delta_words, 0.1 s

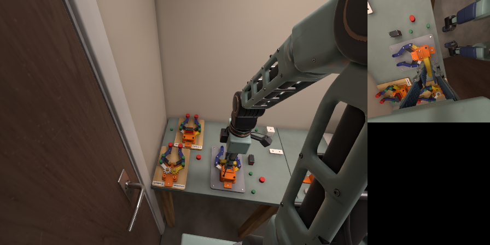R 166 577 344, 0 100 0, -14 0 -99, 14. Base. Camera 1536, 0 73 69, 100 0 0

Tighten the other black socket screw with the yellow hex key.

R down 1 close 14 B500500500
